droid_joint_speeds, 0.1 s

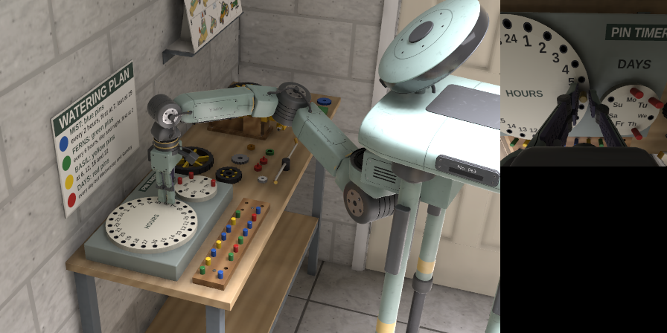R joints 29 108 -84 91 -72 96 -131, 730 172 83, 0 0 -100, 25 -97 0, 17. Torso joints 598. Base. Camera -244 1309 1045, 46 -73 -51, -84 -54 2

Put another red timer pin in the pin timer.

[-0.02, 0.10, 0.09, -0.10, 0.09, 0.11, -0.03, 0.82, 0.001, 0.000, 0.000, 0.00]
